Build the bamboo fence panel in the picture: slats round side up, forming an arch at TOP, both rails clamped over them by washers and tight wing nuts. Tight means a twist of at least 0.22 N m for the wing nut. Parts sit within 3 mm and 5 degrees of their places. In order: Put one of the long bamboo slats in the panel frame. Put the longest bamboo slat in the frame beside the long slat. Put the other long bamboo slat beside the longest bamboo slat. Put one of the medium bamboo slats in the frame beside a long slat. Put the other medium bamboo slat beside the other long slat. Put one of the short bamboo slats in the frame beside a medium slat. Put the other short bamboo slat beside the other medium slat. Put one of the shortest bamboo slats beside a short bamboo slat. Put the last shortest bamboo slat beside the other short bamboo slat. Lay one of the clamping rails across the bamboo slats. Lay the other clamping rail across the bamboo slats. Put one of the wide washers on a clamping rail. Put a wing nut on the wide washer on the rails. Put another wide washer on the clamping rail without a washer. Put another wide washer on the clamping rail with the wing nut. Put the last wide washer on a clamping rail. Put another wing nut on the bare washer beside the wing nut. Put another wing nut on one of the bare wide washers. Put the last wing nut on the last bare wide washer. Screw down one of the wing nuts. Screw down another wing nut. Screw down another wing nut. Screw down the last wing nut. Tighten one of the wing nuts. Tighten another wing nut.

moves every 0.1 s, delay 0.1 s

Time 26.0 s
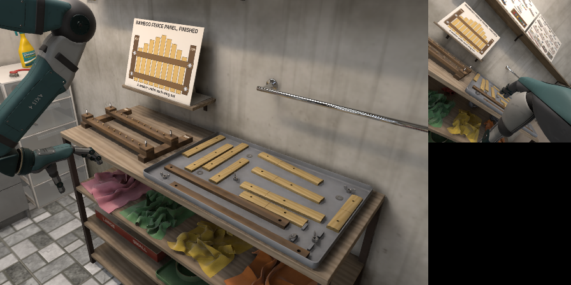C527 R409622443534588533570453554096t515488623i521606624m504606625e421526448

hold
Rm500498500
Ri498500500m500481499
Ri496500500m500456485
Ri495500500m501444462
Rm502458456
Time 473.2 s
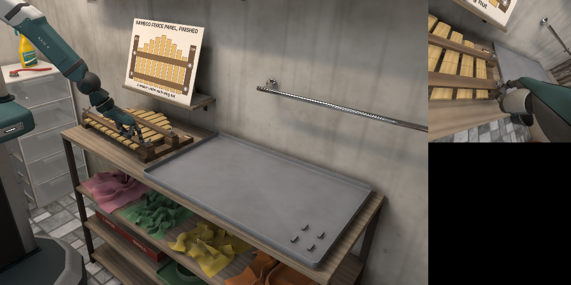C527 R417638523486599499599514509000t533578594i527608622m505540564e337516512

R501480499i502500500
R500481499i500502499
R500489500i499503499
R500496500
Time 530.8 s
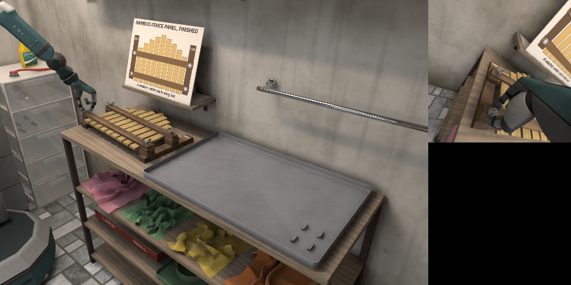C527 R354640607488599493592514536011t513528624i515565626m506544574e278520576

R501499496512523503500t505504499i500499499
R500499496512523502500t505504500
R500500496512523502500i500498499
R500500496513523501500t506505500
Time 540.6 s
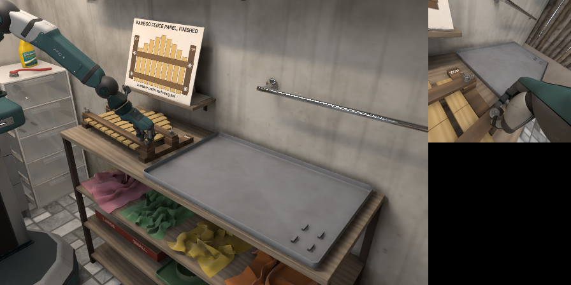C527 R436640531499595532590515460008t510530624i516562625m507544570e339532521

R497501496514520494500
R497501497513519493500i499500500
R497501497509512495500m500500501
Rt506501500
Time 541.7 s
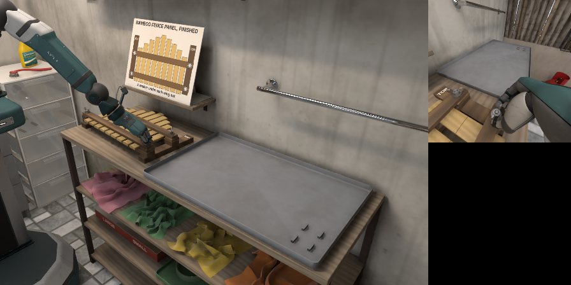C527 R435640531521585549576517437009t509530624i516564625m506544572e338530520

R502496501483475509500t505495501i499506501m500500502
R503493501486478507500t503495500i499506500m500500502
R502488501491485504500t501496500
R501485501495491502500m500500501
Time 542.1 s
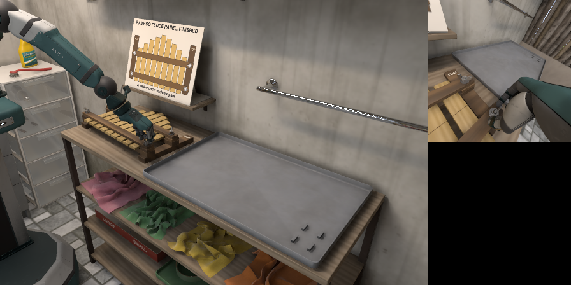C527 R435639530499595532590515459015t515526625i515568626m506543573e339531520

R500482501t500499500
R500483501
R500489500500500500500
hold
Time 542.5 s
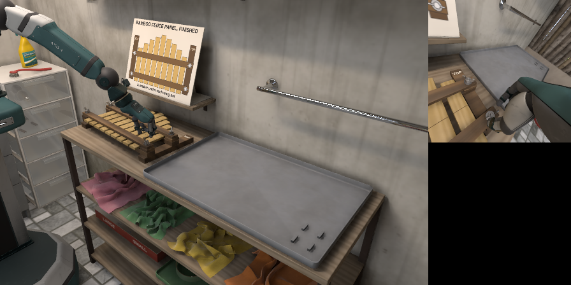C527 R436633530495596528593515465017t515524624i515569625m506543574e337529521

R500499500
hold
hold
B503500500
B508500500
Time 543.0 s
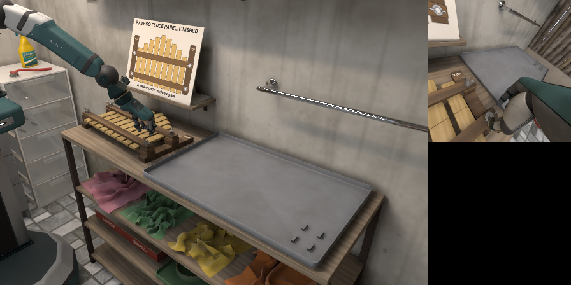C527 R435631530495596528593515465017t515524624i515569625m506543574e336529521

B513500500
B519500500
B525500499
B530500499
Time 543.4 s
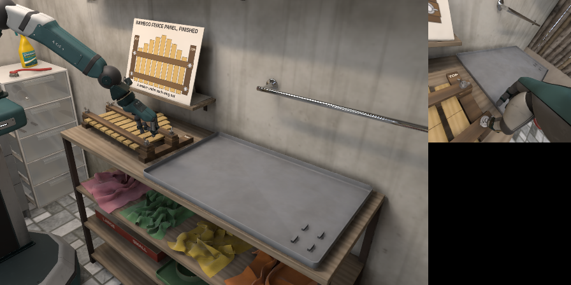C527 R439631527495596528593515465017t515524624i515569625m506543574e340529518

B535500499
B540500500
B545500500
B550500500
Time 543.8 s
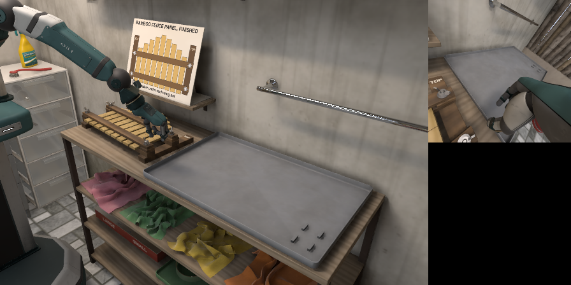C527 R450631518495596528593515465017t515524624i515569625m506543574e351529508

B554500499
B558500499
B562500499
B566500500
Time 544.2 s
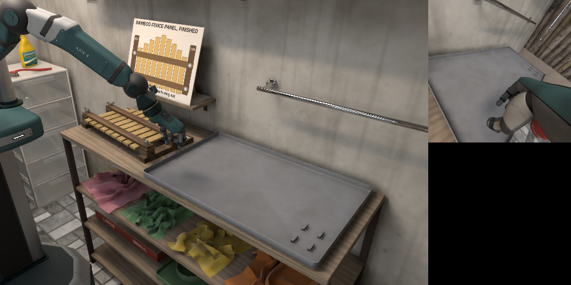C527 R467631504495596528593515465017t515524624i515569625m506543574e368529494

B569500500
B571500499
B573500499
B574500499
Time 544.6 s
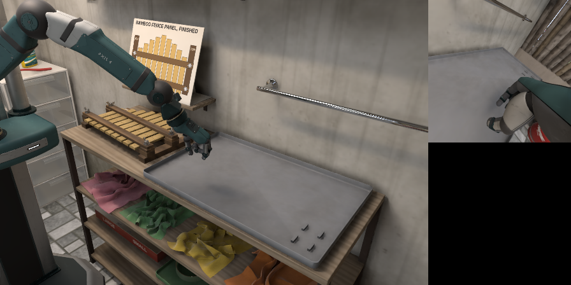C527 R488631486495596528593515465017t515524624i515569625m506543574e389529476

B576500499
B577500499
B578500499
B579500500
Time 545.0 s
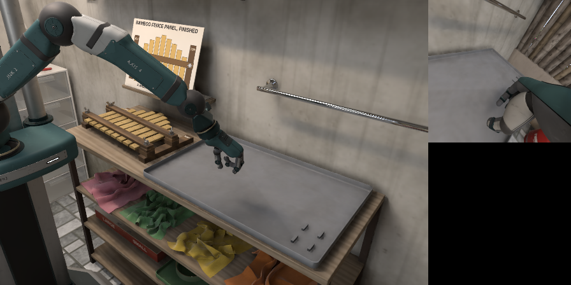C527 R512631465495596528592515465017t515524624i515569625m506543574e413529456

B579500500
B578500499
B577500499
B575500499
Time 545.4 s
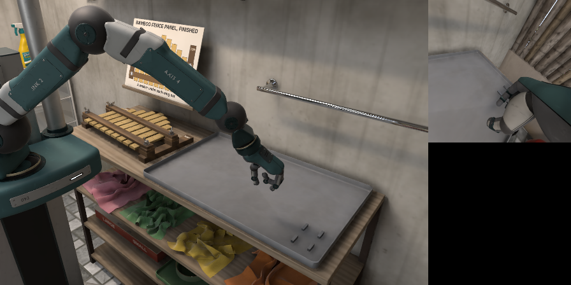C527 R537631444495596528592515465017t515524624i515569625m506543574e438529435

B573500499
B571500499
B568500500
B565500500
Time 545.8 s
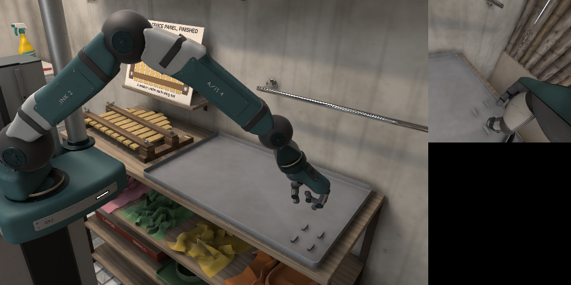C527 R558631426495596528592515465017t515524624i515569625m506543574e461529415

B562500499
B559500499
B554500499
B549500500
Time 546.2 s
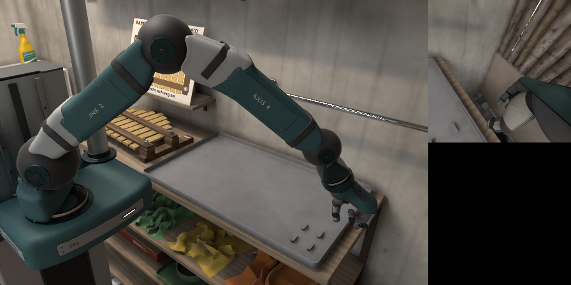C527 R580631407495596528592515464017t515524624i515569625m506543574e481529398

B545500500
B541500500
B536500499
B530500500
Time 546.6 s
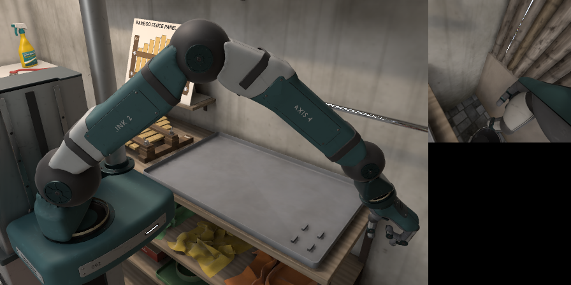C527 R595631394495596528592515464017t515524624i515569625m506543574e496529386

B524500500
B519500500
B514500500
B508500500
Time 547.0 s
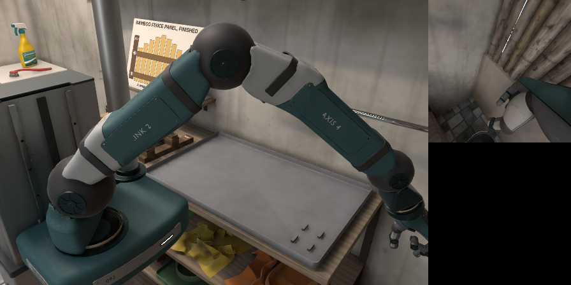C527 R602631388495596528592515464017t515524624i515569625m506543574e504529379

B503500502
B500500511
B500500525
R500500501 B500500541
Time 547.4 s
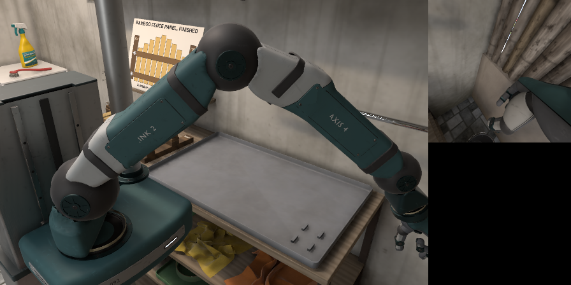C527 R605631387495596528592515465017t515524624i515569625m506543574e506529378

B500500554
R500500501 B499500565
B500500572
R499500501500499500500 B500500577
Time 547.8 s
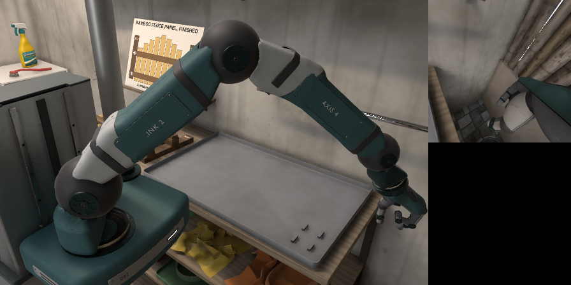C527 R603631412491596527597515479017t515524624i515569625m506543574e506529389

B500500577
B500500574
B500500569
B500500561
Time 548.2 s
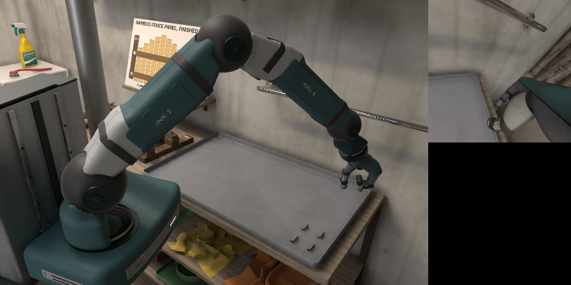C527 R594631445486596524599515498017t515524624i515569625m506543574e504529405

B500500549
R500499499 B500500535
R501500498 B500500520
hold
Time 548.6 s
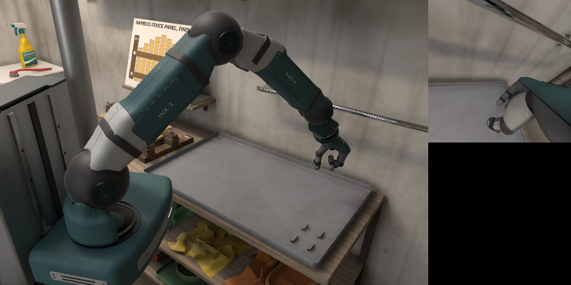C527 R582631472482596521598515515017t515524624i515569625m506543574e500529415

R501500499
R501500500500500500500
R500500500
hold
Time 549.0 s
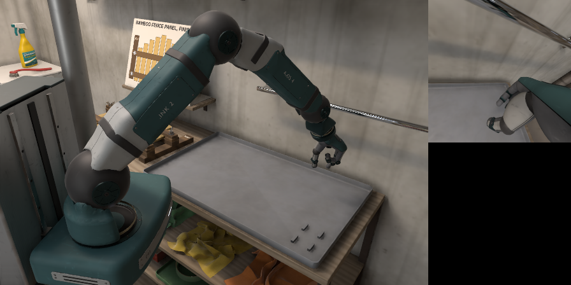C527 R581631474482596521598515517017t515524624i515569625m506543574e500529416

hold
R495493511499494499500t500505500i500496500
R489486523497488497500
R478484533495481495500i500495500
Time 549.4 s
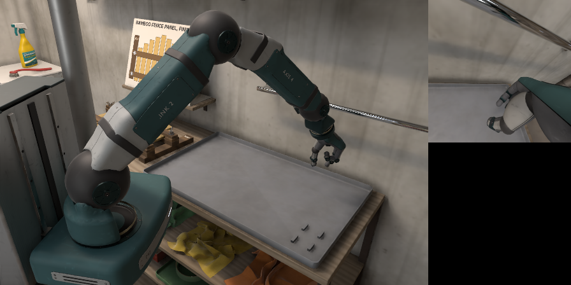C527 R580630476482597519597514521015t515526624i515568625m506543574e499529417

R468487536493476493500t501506499i501494499m500500499
R462490538493473492500t500500499i500499500m499500500
R458492537493473491500t501506499i501494499m500500499
R456494536493473491500t500498500i500501500m500500501
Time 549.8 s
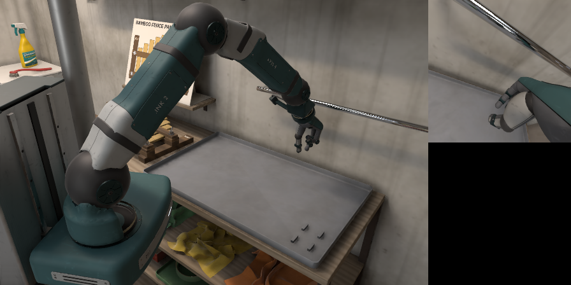C527 R567625490488599504585508552008t515531624i516563625m506543574e493526421

R454494536493473491500t500503500i500497499m500500499
R453496536494473491500t499497501i499503501m500500501
R452497535494473491500
R451498534494473491500
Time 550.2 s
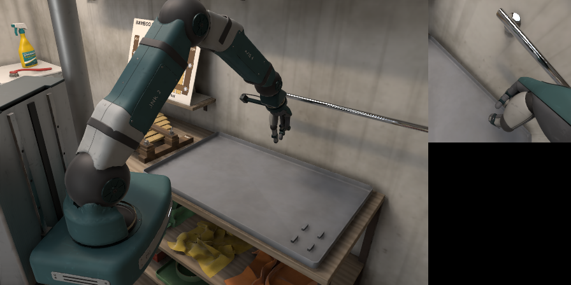C527 R549623503503600493560504580007t515531624i515563625m506543574e485523425

R449498534495473491500
R447499534496473490500
R445500534496473490500
R444500535496474490500
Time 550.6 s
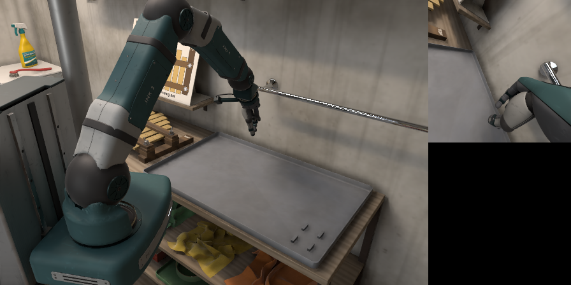C527 R532622515518598490530504595009t515530624i515564626m506543575e477521429

R443501534497474491500
R443502534498475491500
R442503533498476491500
R442503532499478492500
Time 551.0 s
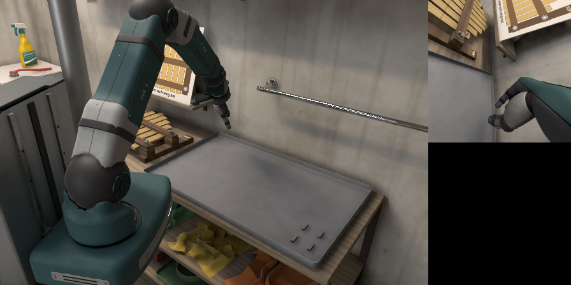C527 R508623530537593497490508599009t515530624i515564626m506543575e468522435

R442504531499480494500
R442505530499483495500
R442506529500485497500
R441509527500487498500
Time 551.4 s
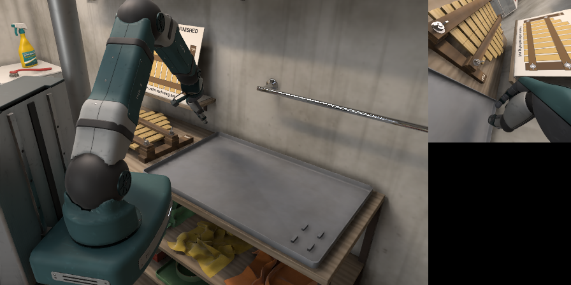C527 R485624543544589506463512592009t515530624i515564626m506543575e460525441

R442510525501489500500
R447511519501491500500
R455513513501493500500
R467513505500495500500
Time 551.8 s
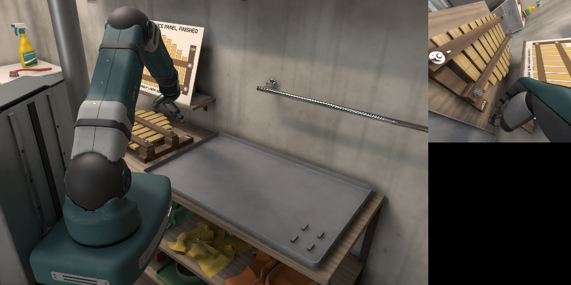C527 R465628552544589513451512587009t515530624i515564626m506543575e452530447

R478513499500497500500
R488508497
hold
R499500499500500500500
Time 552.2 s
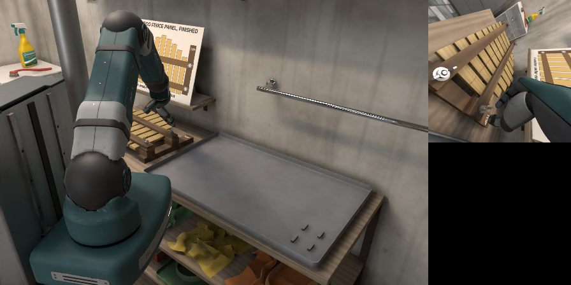C527 R456633553543589515446512584009t515530624i515564626m506543575e449532449

hold
R499501500
R499506500
R499511500
R500514499
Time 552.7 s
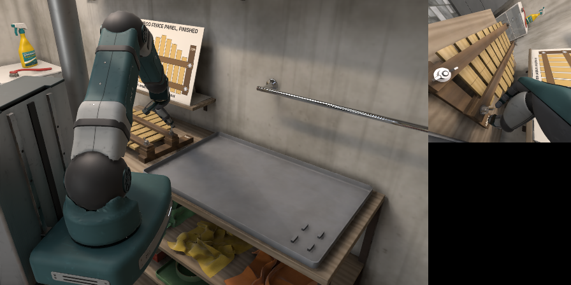C527 R455635552543589515446512584009t515530624i515564626m506543575e448532449

R500513499
R500510500
R500507500500501501500
R500503501500508506500
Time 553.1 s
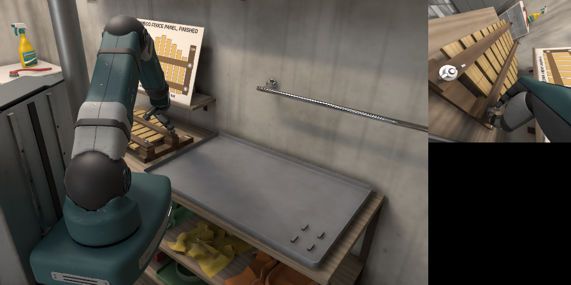C527 R455639552543589515446512584009t515529624i515564626m506543575e448535451

R501500501500516512500t501500500
R502499501500520515500
R503499501499520515500t502501500
R503499501499520515500
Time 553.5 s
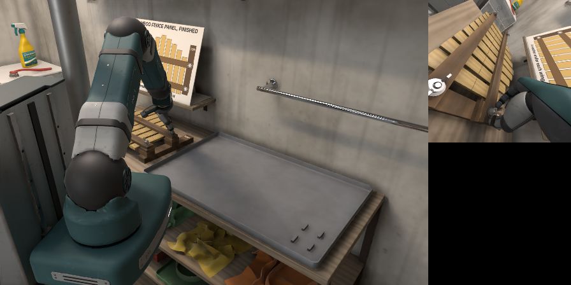C527 R455640552530595507465505593010t514528625i515564626m506543575e449536452

R503499501500521515500t503502500
R503499500500521515500
R503499500500520514500
R503499500500520514500t502502499
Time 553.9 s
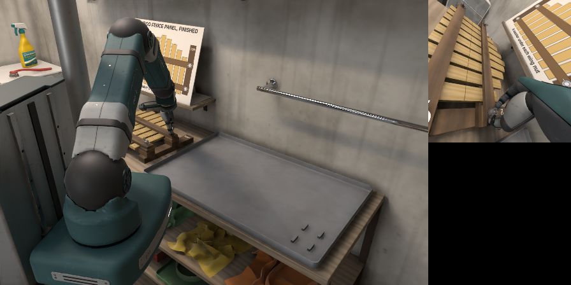C527 R456640553513599500490501599010t514529625i515564626m506543575e451536452

R503499500501521514500
R503500500502521515500
R503500499502521514500t503502500
R503500499502521514500
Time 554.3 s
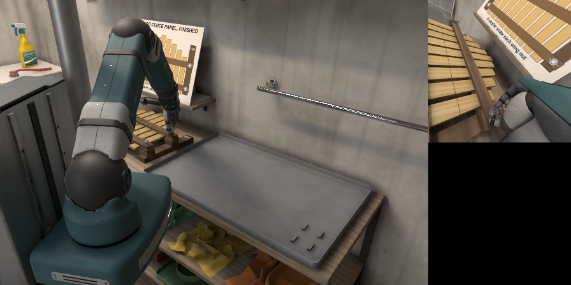C527 R456640553492600500519501598010t515529624i515564626m506543575e452536452

R503500499502521514500
R503500499503520514500
R502500498504520514500
R502500498503521515500
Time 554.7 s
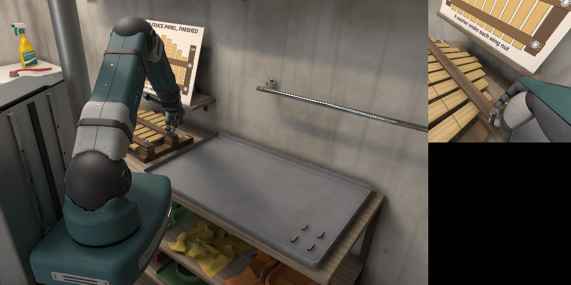C527 R456640553473596508546505589010t515529625i515564626m506543575e453535451

R503500498502519514500
R502501499501512509500
Rt502502499
hold
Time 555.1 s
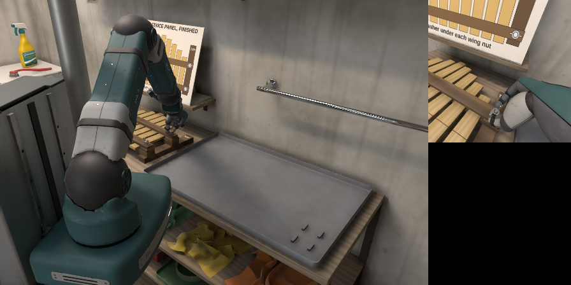C527 R456640552459589520565513575010t516529625i515564626m506543575e454534451

R500500500500500500500
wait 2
R500499501499490492500t501499500i500502500
R499498502498480485500t501496500i500505500
R497496502497477483500t501495500
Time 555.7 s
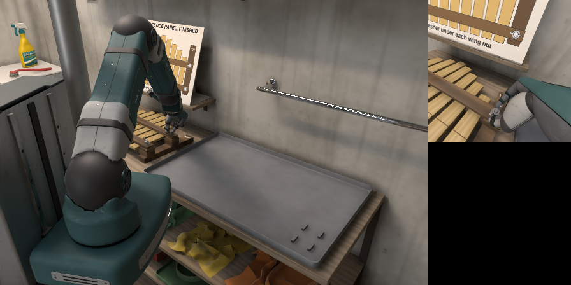C527 R456640552460589520565512575009t516530624i515564626m506543575e454534451

R497493501496479485500t499496501
R498489501497485490500
R499485501499492494500
R499483500t499500500
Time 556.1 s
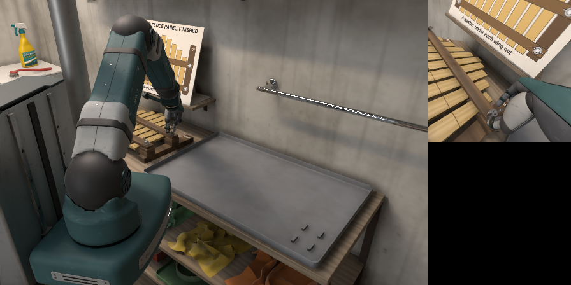C527 R456638553478597505539504592017t516524625i515569626m506543575e453534451

R500482499500499499500
R500488499
R500496500
hold
